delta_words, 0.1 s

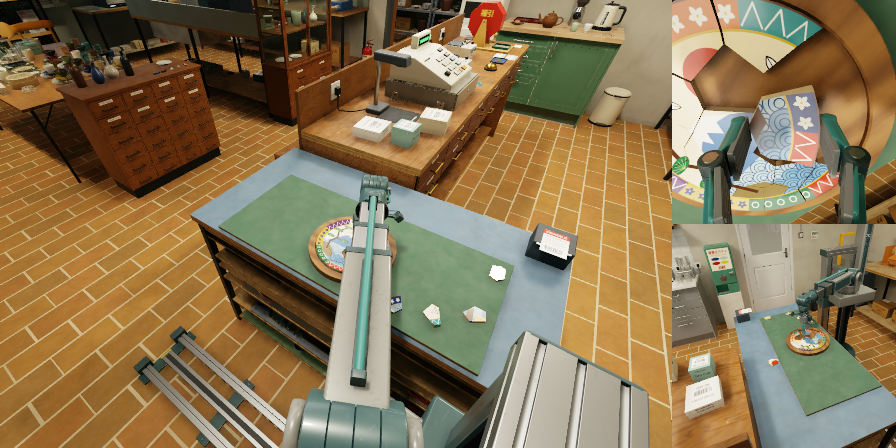R 93 732 692, -5 100 -2, 14 -2 -99, 56. Base. Camera 1601, 0 68 74, 100 0 0

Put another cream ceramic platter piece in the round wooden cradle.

R left 26 down 3 near 51 tipaway 1 cw 6 tipright 2 close 6 B500500500
